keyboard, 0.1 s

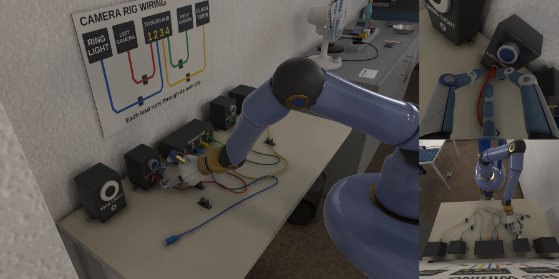R -168 630 770, -82 50 27, 35 8 93, 31, tips 0 -24 146, 20 12 147, -20 11 147. Base. Camera 1456, -2 54 84, 100 5 0

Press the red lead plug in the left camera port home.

> a1 f4
